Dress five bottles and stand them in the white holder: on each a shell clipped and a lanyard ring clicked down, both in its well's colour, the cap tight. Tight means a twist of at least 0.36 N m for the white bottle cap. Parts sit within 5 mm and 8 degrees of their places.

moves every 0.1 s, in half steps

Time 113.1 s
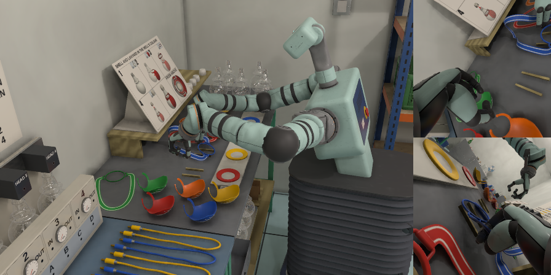C528 R487699604477592469497468405000t512549583i521520576m505538552e561681666 L475673538499600500581500441009t514476591i515445592m505463563e546626471

hold
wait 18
R498496504
R492496505
R490496503
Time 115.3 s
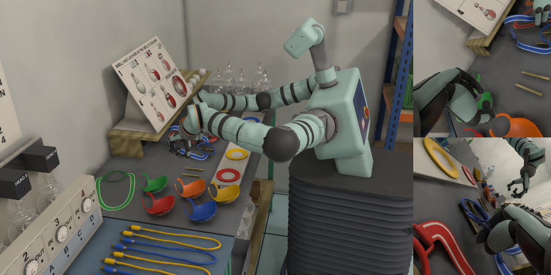C528 R486699604478592469498468405000t512549583i521520576m505538552e560680665 L475673538499600500581500441009t514476591i515445592m505463563e546626471

R492496503
hold
hold
hold
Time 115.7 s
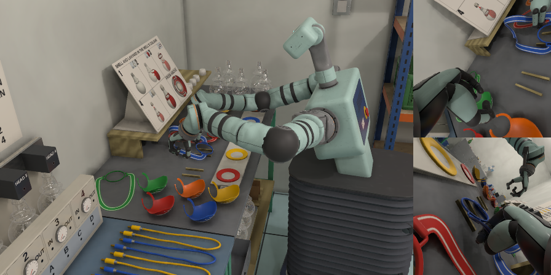C528 R485699605478592469497468405000t512549583i521520576m505538552e559679665 L475673538499600500581500441009t514476591i515445592m505463563e546626471

hold
R502498500
hold
Rt505503495i498505506m500499502
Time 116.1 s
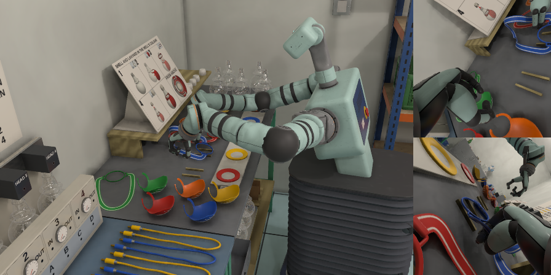C528 R484700605477592469497468405000t512549583i521520576m505538552e559679664 L475673538499600500581500441009t514476591i515445592m505463563e546626471

Rt502489503i495522514m500499505
Rt501473508i493539517m500499508
Rt501469508i493541516m500501507
Rt503472505i494536513m500500503
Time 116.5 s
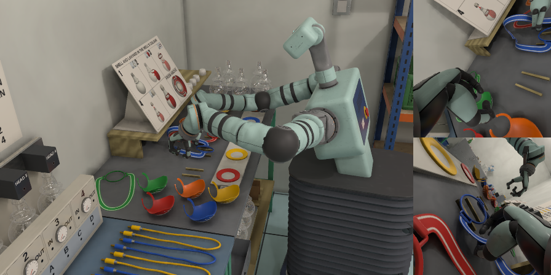C528 R484700605477592469497468405008t511525591i515553592m505537560e559679664 L475673538499600500581500441009t514476591i515445592m505463563e546626471

Ri497518502m500500502
Rt501494499i499506499m500499503
Rt501498499
hold
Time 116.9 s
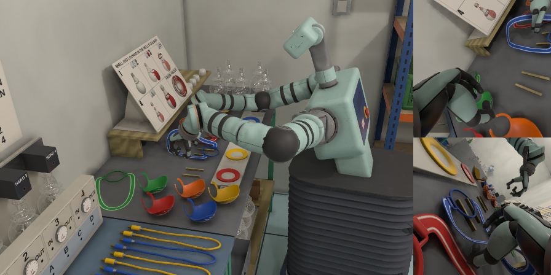C528 R484700605477592469497468405022t513515591i513563591m505537562e559679664 L475673538499600500581500441009t514476591i515445592m505463563e546626471

hold
hold
hold
hold
